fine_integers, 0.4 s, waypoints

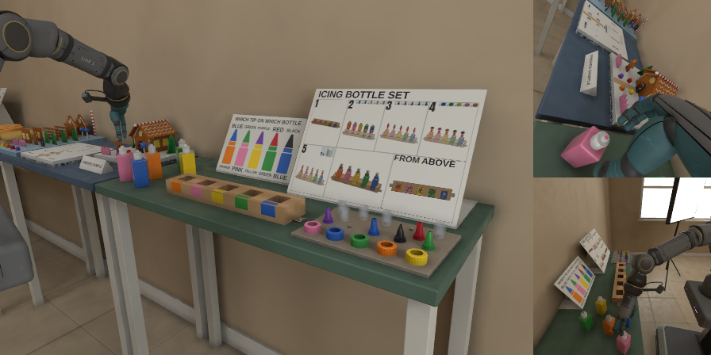R 515 339 144, -1 -1 -100, 42 91 -1, 57, tips 13 4 105, 18 74 106, 3 75 105. Base. Camera 101 -836 329, 62 74 -28, 76 -65 -4
51506,33905,14416,-6667,-30636,138,5720,1267,435,10479,1774,7379,10571,347,7451,10531,0,0,0

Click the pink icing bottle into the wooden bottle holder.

52446,35628,13830,-6444,-30727,26,5735,1279,484,10463,1774,7452,10556,348,7502,10532,-1,-1,0
